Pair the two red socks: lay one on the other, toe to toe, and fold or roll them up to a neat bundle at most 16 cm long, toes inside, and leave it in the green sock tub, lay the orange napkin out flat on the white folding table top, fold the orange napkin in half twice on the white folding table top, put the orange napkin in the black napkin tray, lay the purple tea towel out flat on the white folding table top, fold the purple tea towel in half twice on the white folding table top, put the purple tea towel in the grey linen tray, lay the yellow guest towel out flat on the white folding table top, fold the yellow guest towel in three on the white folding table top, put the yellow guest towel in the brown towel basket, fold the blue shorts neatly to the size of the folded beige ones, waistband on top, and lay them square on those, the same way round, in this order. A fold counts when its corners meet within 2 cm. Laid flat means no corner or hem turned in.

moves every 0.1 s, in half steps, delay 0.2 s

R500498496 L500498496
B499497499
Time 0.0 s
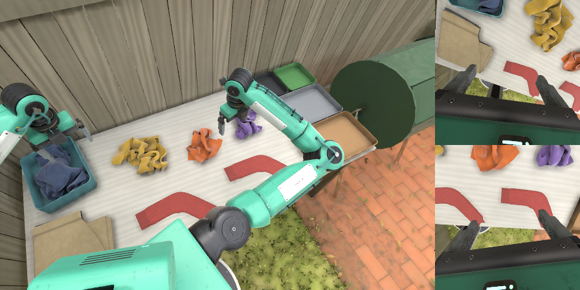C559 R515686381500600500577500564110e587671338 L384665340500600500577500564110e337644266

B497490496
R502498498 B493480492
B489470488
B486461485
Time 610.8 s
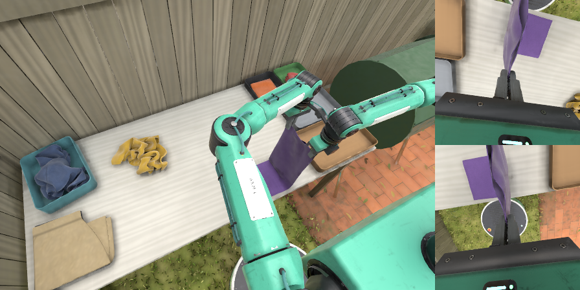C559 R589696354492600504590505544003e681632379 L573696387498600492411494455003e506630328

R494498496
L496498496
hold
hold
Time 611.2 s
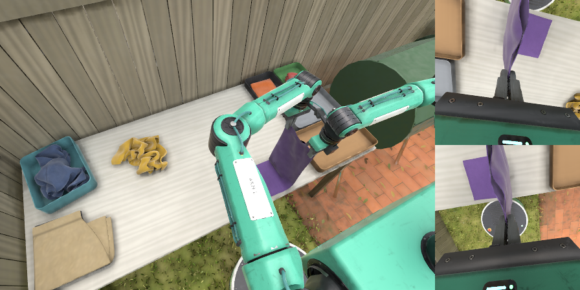C559 R589696354492600504590505544003e681632379 L572696387498600491411494455003e506630328

hold
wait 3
R514526502502500496500 L514526502502500496500
R530556507504500492500 L530554509504500492500
R532568509504500490500 L532568511504502490500e526544505
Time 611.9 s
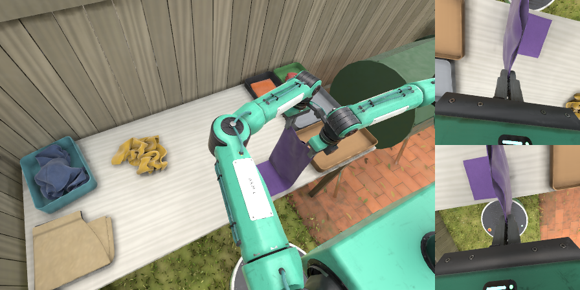C559 R589696354492600504590505544003e681632379 L572696387498600491411494455003e506630328

R524564507506500488500 L524564509506502488500
R508560498508500486500 L508558498508500484500
R492556490508500484500e444522519 L490554490510498482500
R470552483508500482500e415526524 L468552481510500482500
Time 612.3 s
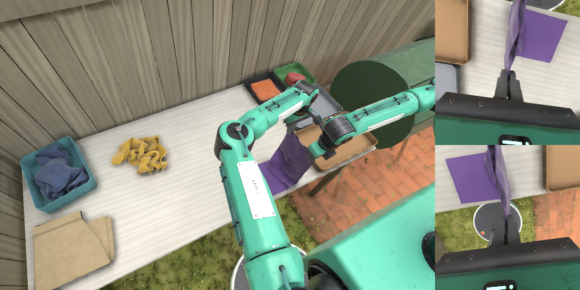C559 R595709356499600507590498544003e682638378 L578709390505600494410501456003e509638328

R456548481510500482500e399532524 L457552475508500482500
R449548475508500484500 L449550473506500482500
R449546473508500486500 L447548473506500484500e431536462
R449540475508500486500 L449540473508500486500
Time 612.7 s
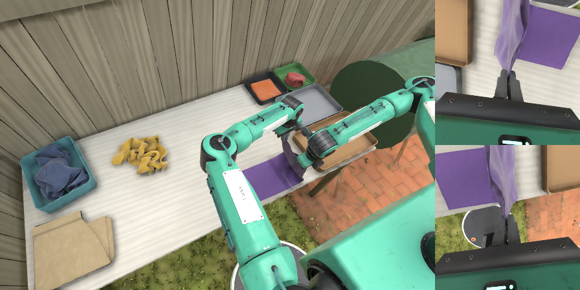C559 R590721354511598513589484543003e665644383 L573721387517599501411516456003e497647323

R449542473506500486500 L449540473508500486500
R445542473506500486500 L447542473506500486500
R447540473506500488500 L447542475506500486500
R453540475506500488500 L452542479506500486500
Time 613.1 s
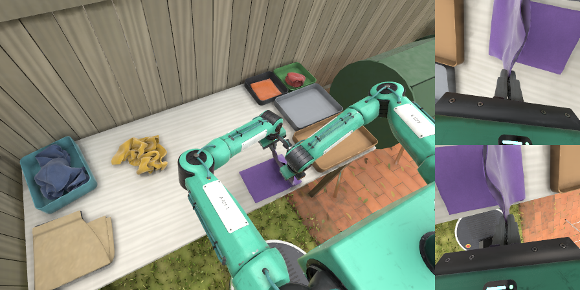C559 R579731349522596518586472542003e643652384 L562731381528596506414528458003e482655315

R462540481506500488500e426526480 L462538481506500488500
R468542483506498488500 L468538483506500490500
R468540485506498490500 L468538485506500490500e477528465
R468540485506500490500 L466542483506500488500e479530464
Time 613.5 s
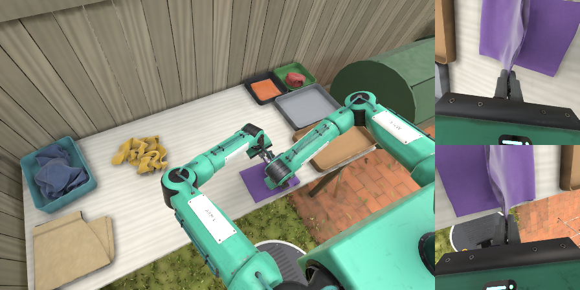C559 R568740344531592522583462541003e625660380 L552740377537592510417538459003e472662305

R470538483506500490500 L466538483506500488500
R474532487504500492500 L474532485504500492500
R482524490502500496500 L484524490502500494500
R488520492502500498500 L490520492502500496500
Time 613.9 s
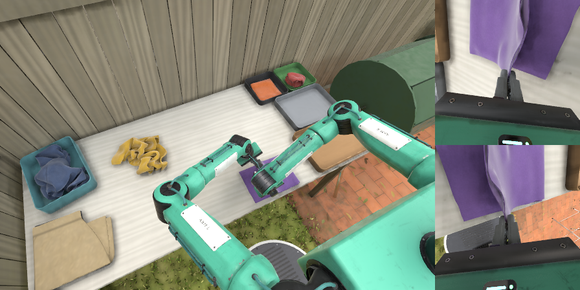C559 R561749341538588527580454539003e612665374 L545749374545588514420546461003e467668297

R490520492502500496500 L490520492502500496500
R494514494 L492512494
hold
hold
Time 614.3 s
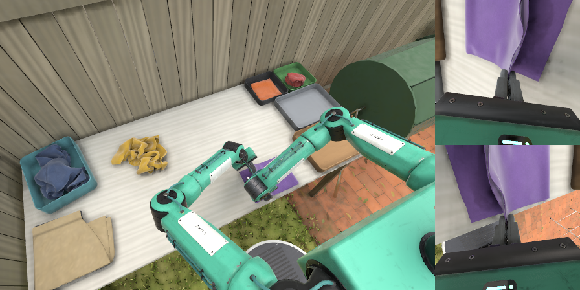C559 R558754339542587528578450538003e607669370 L541754372548587515422550462003e465672293

hold
hold
hold
L504498500
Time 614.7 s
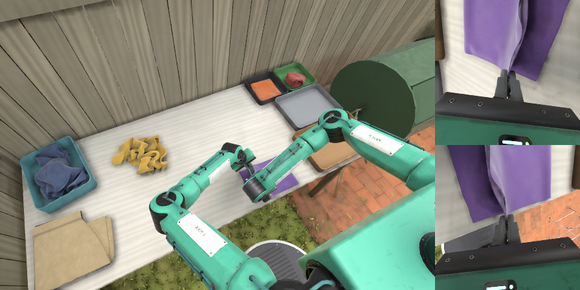C559 R557755339542586528578450538003e606670370 L541755372548586515422550462003e465673292

R504498500 L506498500
hold
hold
hold
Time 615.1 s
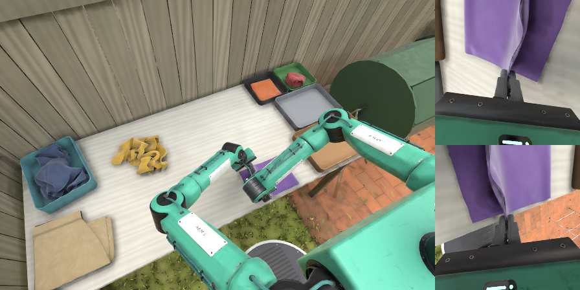C559 R558755339542586528578450538003e606670370 L541755372548586515422550462003e465673292

R488520492504500494500 L490520496502500494500
R476542487506500490500 L480544492506500490500
R472546483506500490500 L476550489506500488500
R474538487504498492500 L480538494506498492500
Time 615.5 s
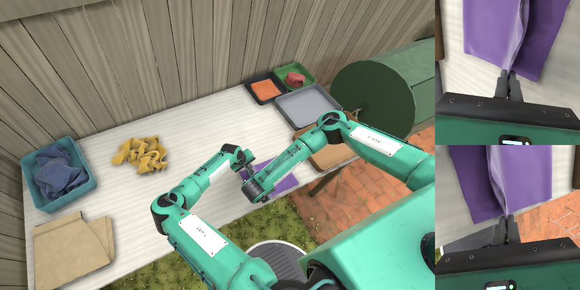C559 R556758339544585529576447537003e605671368 L540758372550585516424552462003e466674292

R482530490504498494500 L486528494504498494500
R490520494502500496500 L492520494502500496500e502514492
R496510498e486502492 L498510496
R498504500 L502502498
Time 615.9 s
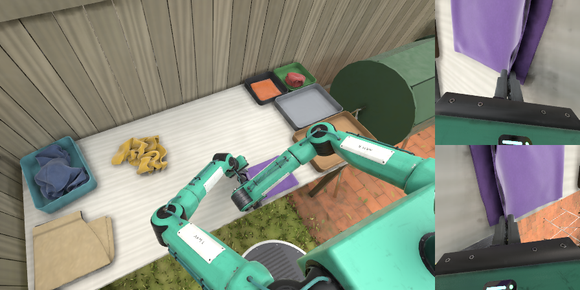C559 R551766336549581532573441536003e596677360 L536766371555581519427558464003e466682286

hold
hold
hold
R506496500502500500515 L504496500500500500515
R508494502502500500517 L506492500500500500517
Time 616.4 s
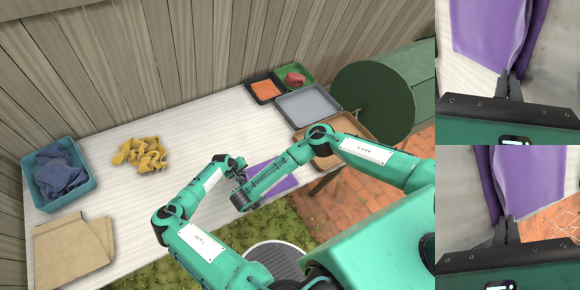C559 R550767336550581532573441536003e594678359 L536767370555581519427558464003e466682285

R508490502500500500500 L508490502
R504488500500500500504 L508488500500500500521
R494492496 L496490496
R482494490500500502504 L482490490500500500525
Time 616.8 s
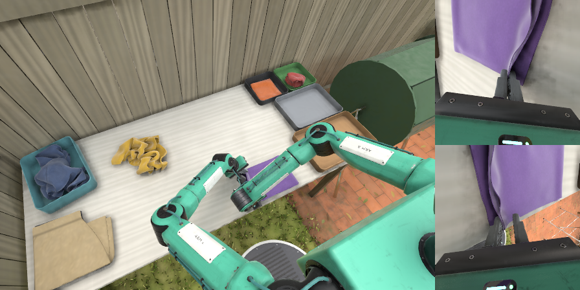C559 R551765337550581532573441536024e595677360 L536766371556581519427558464003e466682286

R472492483498500504500 L472490485500500502500
R468486483496500508512 L468484483496500508512
R474466485492500518500 L474464485490500520500
R486448492485500528505 L484446492487500528505e485432538
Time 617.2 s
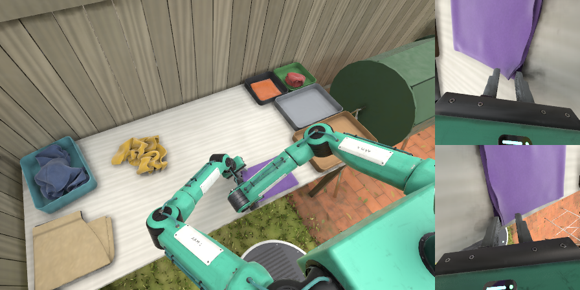C559 R547764335548582532574443536038e593677358 L532764369555582519427557464038e463681284

R504446502483500532500 L502444500485500532500
R518450508485500532505e571466556 L518450504483500532505
R522452510485500530500 L522454508483500532500
R520456508485500528500 L520458508485502528500
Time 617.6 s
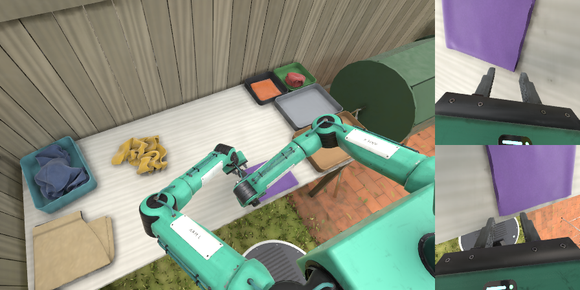C559 R545754334531592523583462541050e600672365 L530754367537592511417538459050e460668289

R514472504492500518500 L512472504492500518500
hold
R500498498
hold
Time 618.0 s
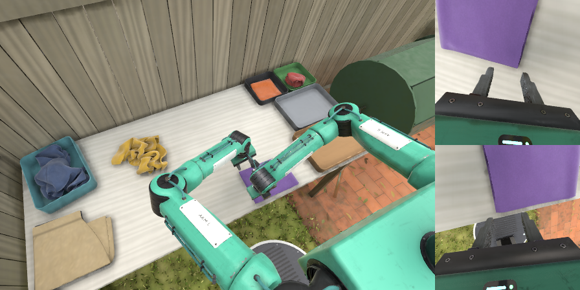C559 R548747336515598516588480543050e614667374 L533747369522598503413521456050e465660300

hold
hold
hold
R504500498
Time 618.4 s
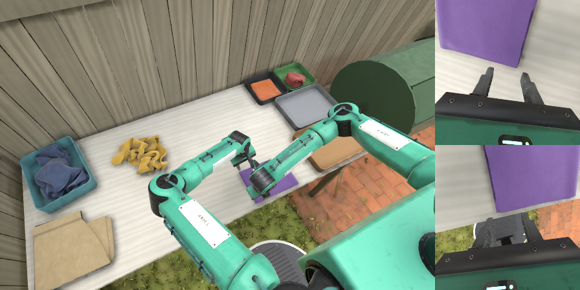C559 R548747335515598516588479543050e615667374 L532747369522598503413521456050e466660300

hold
hold
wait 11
R520498504506488502504 L506498488506488502504
R540498511512474502500 L510496478510474506500
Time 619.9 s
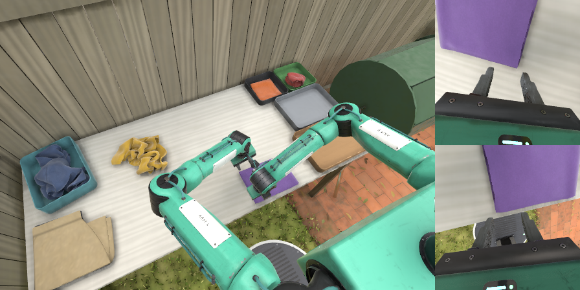C559 R548747335515598516588479543050e615667374 L533747369522598503413521456050e466660300

R552500513514466502500 L513496472514468506500
R550498513514468502500e526474517 L511496474514470506500
R550498511516468502500e526474517 L509496474512470504500
R548498511516468502500e528476515 L509496476512468504500
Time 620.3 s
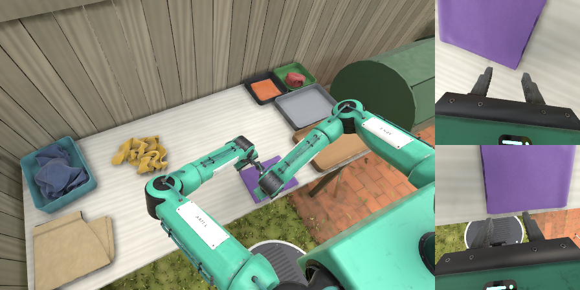C559 R555747338511596524580477555054e619665377 L534747366518598512419521445054e463659298

R548500511514468502504e530480513 L507496474514468504504
R550500513514468502500e532480513 L507494474514468506500
R550500511516468502500e532480513 L507494474514468506500
R550500509516468502500 L507496474514470506500
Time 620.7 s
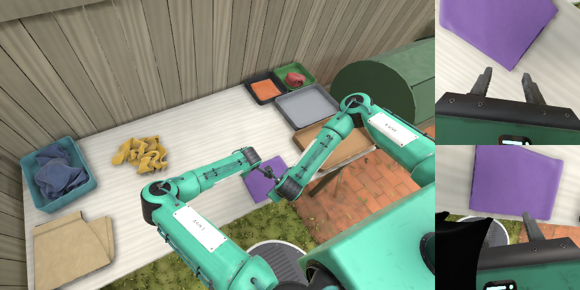C559 R565747340502593536566472570058e625660380 L535746361510596525433525430058e460661294

R550498509514468502500e548494509 L505496472512470506500
R550496509514468502500e566506505 L505496472512468504500
R548496511514468504500e574510502 L507494472514468504500
R546498511516468504505e576508500 L507494472514468506505
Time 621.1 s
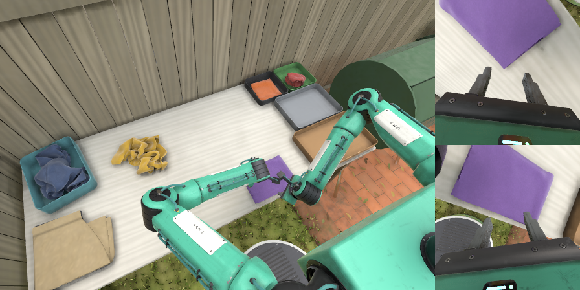C559 R575747343490589545548464580058e633657382 L536745355499594535449530419058e460666292

R546500509516468502500e580510496 L507494472514468506500
R544500507516468502500e580510492 L507496472514470504497
R534506503518476498500e560520487 L513506470518476500500e514532492
R524510501522482496500e538536483 L519514470522482496500
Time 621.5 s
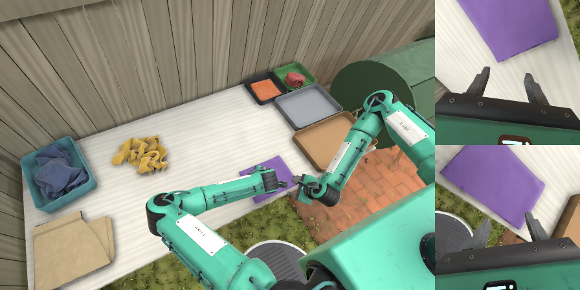C559 R585747345476583551529456585063e649659382 L538744350486589543469537412063e463672290

R518512498524486495500e526542481 L521518470526486495500
R516514498522488494500e524542481 L519520468526486495500
R516514498522486494503e524538479 L519518468526486493500
R518514498524486495500e526536479 L521518468526486493505
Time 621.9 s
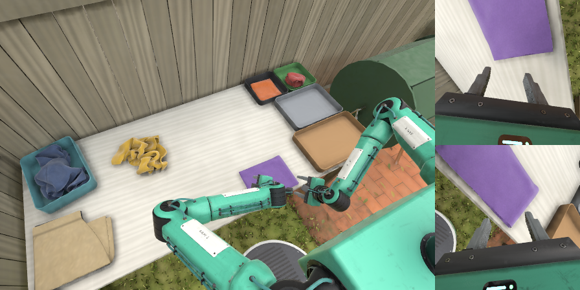C559 R591749346469575558515443581063e659666378 L541747344481582553483551416060e466680287

R516512498524486495496e527536477 L521516468526486495500
R516512498524486495500e527534477 L521516470526486495500
R516512496522486494500e529530477 L521516470526486493497
R516512496522486494500e529528475 L521516468526486493500
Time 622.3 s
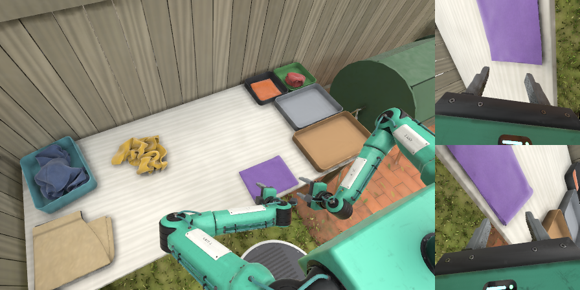C559 R595752346466566567504430571062e665674373 L545751337478572566494567426065e469690281

R514512496524486495500e529528475 L521516466524486493500
R516512496524486495500e529528475 L521516466526486495500
R514510494522486494504e529524475 L519514468526486495500
R514510496522486494500e529522475 L519512466526486493500
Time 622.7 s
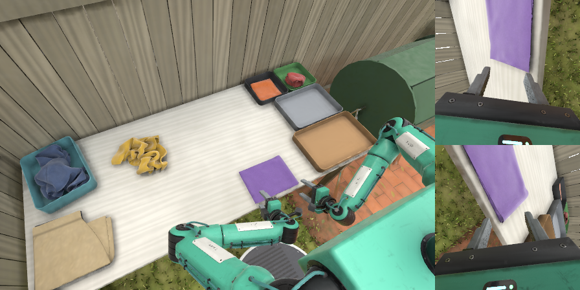C559 R598755346461556574494419558062e671680368 L550755331474560576506579440062e475700275

R516512496524486495500e531520473 L521514466526486493500
R516518494522486496500e529522471 L519520468524488495503
R508534496520492500500e523534460 L510534482522492500500
R502554502520498506500e519552446 L502554496522496506500e535534461
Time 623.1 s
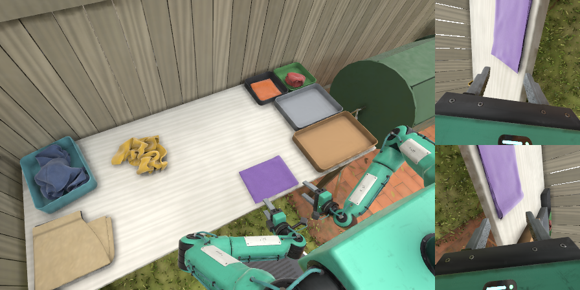C559 R601758345456545578485411542066e677685362 L554758324469546583515589457062e483709269

R498564502520500508500e513560438 L496564502520500508500e533532461
R494560504518500508500e497552452 L494560506516502508500
R481540532512500506500 L479538532510500506500
R469514561 L467518557
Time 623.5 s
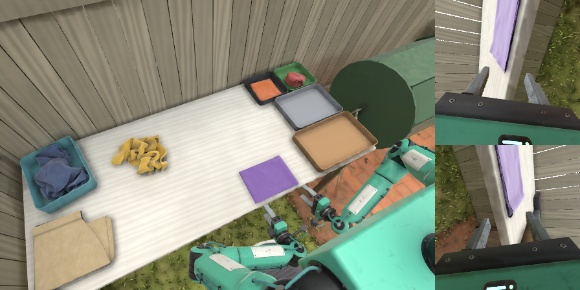C559 R602768346452531582486405528066e681695352 L555768323464531588514595472065e490715262

R464502569 L465506567500500500500
R471502555498500500503e484486522 L471506555500500498503e489484526
R483508532 L483508532
R494512512500500498493 L494512512500500500494
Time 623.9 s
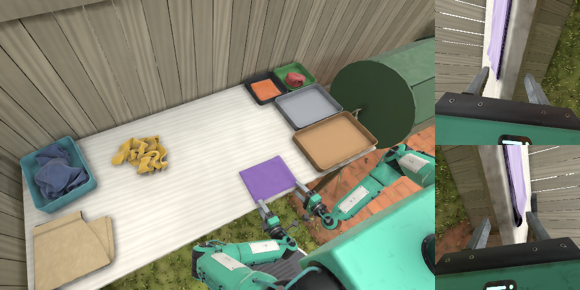C559 R597774356451525584489403523066e678697351 L550774333463526589511597477065e491715265

R500514502 L498512500
R500510498 L500510498
R500506494 L502506496
R502504492 L504502492
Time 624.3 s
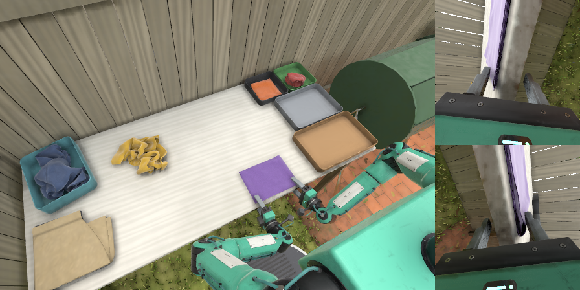C559 R595777361451526584488403523062e676697353 L547777338463526589512597477062e491714267

R508502482 L508502482
R513502474 L513502472
R517502468 L517500466
R517502466 L517500464
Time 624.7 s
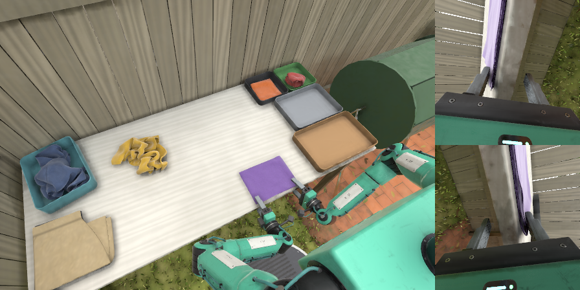C559 R595777360451525584489403523063e676698352 L548777336463525590512597477063e492715266

R517502464e504504492 L517502466
R517502466e502504494 L515502468
R511502476 L510502478
R504502490498500500500
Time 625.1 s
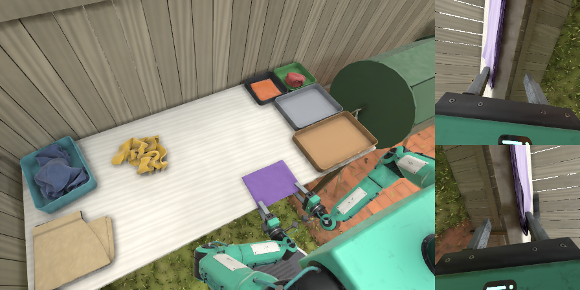C559 R599777354451525584489403523063e677699349 L552777330463525590512597477063e494717263

R502502496
hold
hold
hold
R502494496504500502493 L492494498504502502493
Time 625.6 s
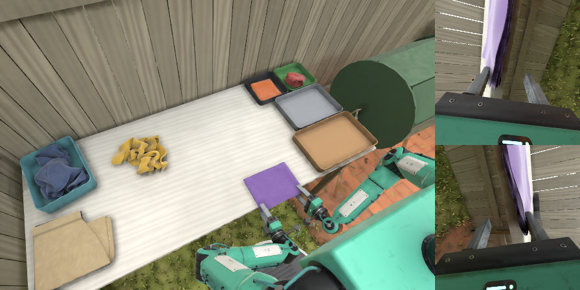C559 R600777351451525584489403523063e678700349 L553777328463525590512597477063e495717262

R500488496510500504483 L488486498510502504483
R500484496512500506500 L490480498514500506500e500496508
R500484496514500506490 L494484498514498508491e506500508
R500480496514500506500 L500478500514500508500e508504500
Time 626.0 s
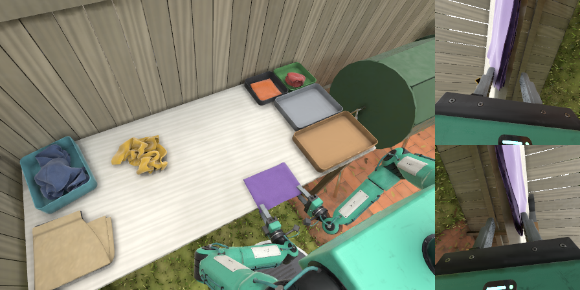C559 R600776351451520585492402518047e678700348 L552775328464520591509598482047e494717263

R502480494512500506494e506508488 L502480496512500506494e504506490
R502480494508500504500 L500482494508500504500e500504490
R504484494504500502493 L500486492504500502493
R500486496 L500488494
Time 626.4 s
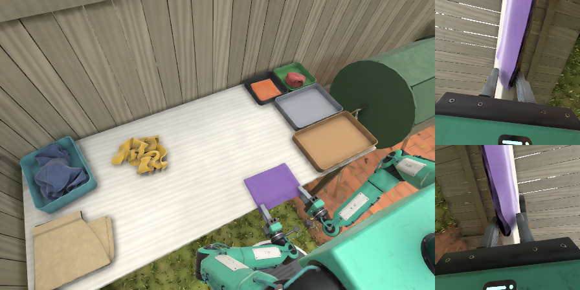C559 R600772351450510586496400509032e678702347 L552772328463510592504600491032e495717263

R500488496500500500492 L500488496500500500492e496502488
R500488496 L500488498
R500490496500500500492 L500490496500500500492
R500496498 L500496498
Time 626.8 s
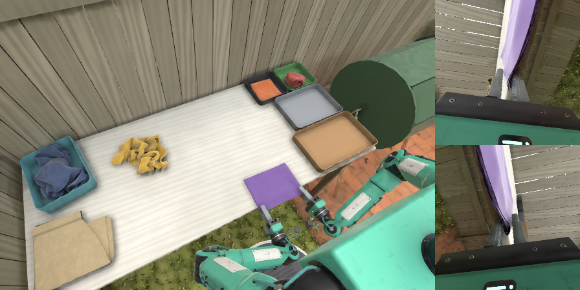C559 R600769350450509586497400508017e679701347 L552769327463509592504600492017e494718261

R500504498502500500495 L500504498502500500495
R500506498 L500508496
R500506498 L500506496
R500502498
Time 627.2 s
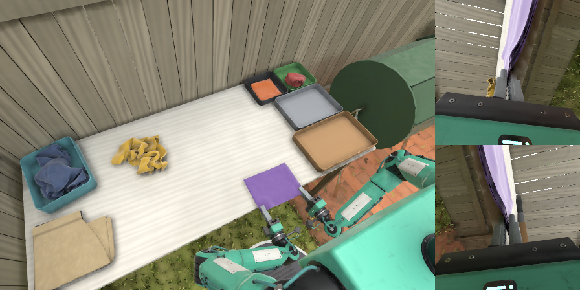C559 R600769350450508586497400508006e679701347 L552769327463508592504600492005e494718260

hold
R500498498
L498496498
hold
hold
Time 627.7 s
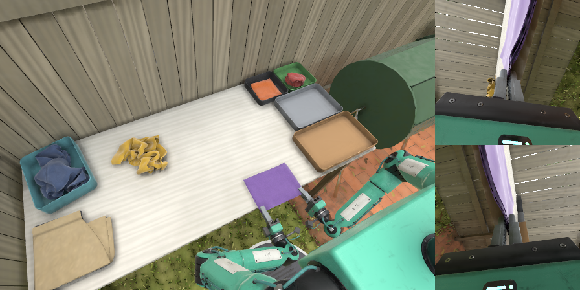C559 R600770350450508586497400507006e679702346 L552770327463508592504600492005e494718260

L500500498
R500498498
hold
hold
R498498496
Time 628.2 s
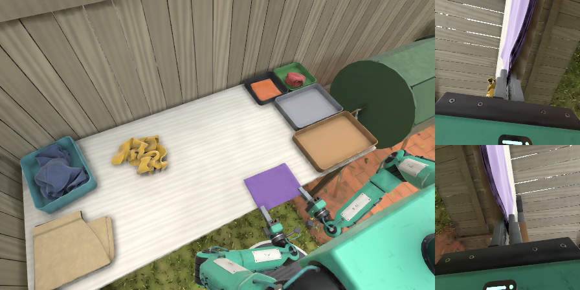C559 R601770350450508586497400507006e679701346 L552770327463508592504600493005e494718260

R496498496 L498498496
hold
L498500498
hold
hold
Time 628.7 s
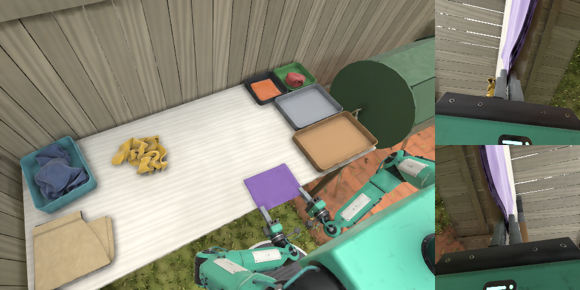C559 R600770350450508586497400507006e679702346 L552769326463508592504600492005e494718260

hold
R496484504494500496500 L498484502494500496500
R492470510488500494500 L496470506488500494500
R490456522486500494500 L490458516486500494500
R487448528486500494500 L485452526488500494500e464476517
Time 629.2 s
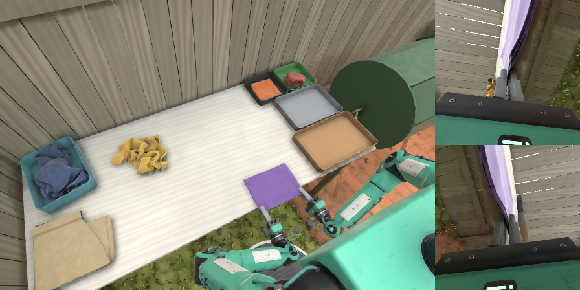C559 R600769350450510586496401509006e680701347 L552769327463510592505599491005e493718260

R485442532486500494500 L483444532488500494500e462472521
R483442532486500494500 L483444530486500494500e464472519
R483442532486500494500 L483444528486500494500e466472517
R483442532488500494500 L483442530486500494500e468472517
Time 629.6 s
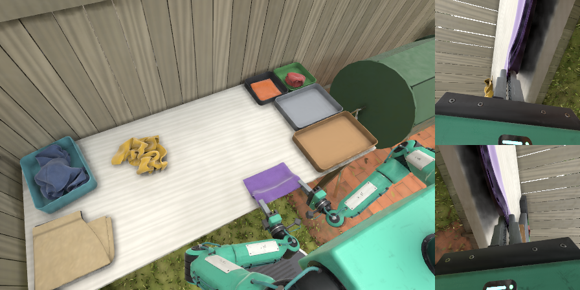C559 R597758356451522584491402520006e685692353 L549759332464521591509598481005e485713263

R481444536488500494500 L481440536488500494500e470472519
R477444542488500494500e507450532 L477442540488500494500e470470521
R475442545488500494500e505448532 L477444546488500494500e471468525
R475442543488500494500e505448526 L477444548488500494500e475466527
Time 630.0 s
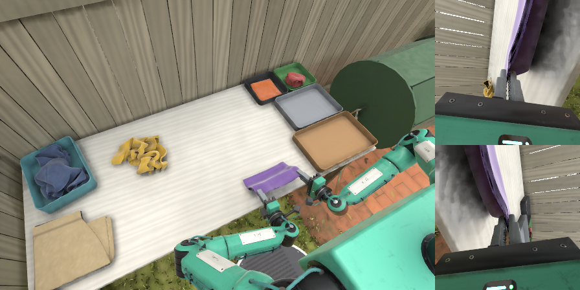C559 R594747363452532582486405529006e689682359 L545747339465532588514595471005e478707266

R477444542486500494500e505450524 L477444544488500494500e475466525
R479442546486500494500 L477442542488500494500e475464525
R479444544488500494500 L477444542488500494500
R479444544488500494500 L475444543488500494500
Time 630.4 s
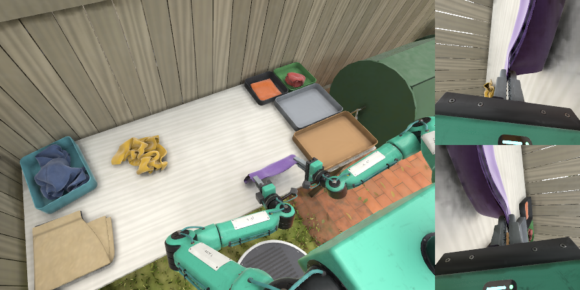C559 R588734373454542578482409538006e690671365 L541735350467542584518591462005e472700272

R479456544490500494500 L475456543490498494500
R477466544494500496500 L477466544492500496500
R477472544496500498500 L475472541494500498500
R475474543494500498500e484470518 L473472543496500498500e488470522
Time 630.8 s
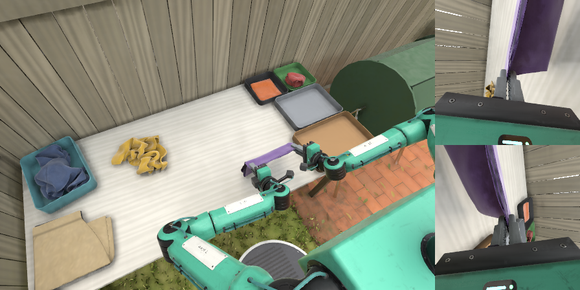C559 R584724383456551574478414546006e690661369 L536724359468550580523586455005e469693277

R475476543494500498500e482470520 L475476545496500498500e490470522
R475476543494500498500 L475476545496500498500
R475476545494500496500 L477476546494500496500
R475476543 L479478544
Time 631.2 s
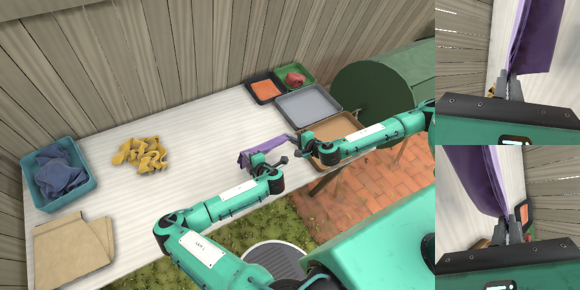C559 R579719393456554572476416549006e687656372 L530719369469554578524584451005e466687281

R479484536498500498500 L481484538498500498500
R485490530 L485490530
R485492528 L485494528
R485492526 L485494526
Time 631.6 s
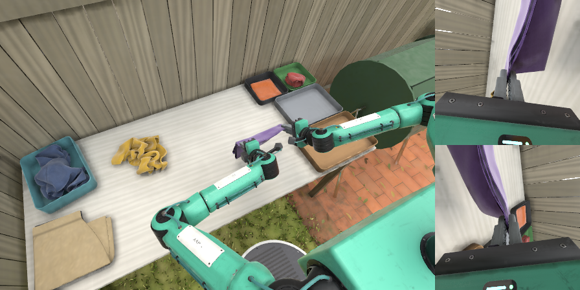C559 R574715403458557570475418552006e684652375 L526715379470557577525582449005e466683284

R490494516 L490496516
hold
hold
hold
